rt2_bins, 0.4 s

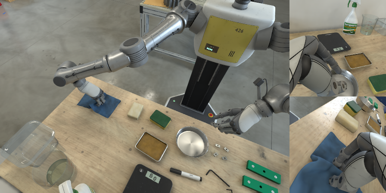R 593 -504 17, 0 0 -100, -5 100 0, 8, tips 16 36 135, 25 60 136, 7 61 136, -11 56 132. L 547 72 191, -9 -64 -76, -99 14 0, 8, tips 16 -33 134, 17 -68 136, 7 -47 80, -11 -43 71. Camera 948 -49 759, -54 -26 -80, -44 90 1

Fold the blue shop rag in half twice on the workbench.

0 128 128 128 128 128 128 255 129 132 128 128 123 127 128 122 128 128 125 128 128 128 128 128 128 128 234 128 128 128 128 128 128 128 128 128 128 128 128
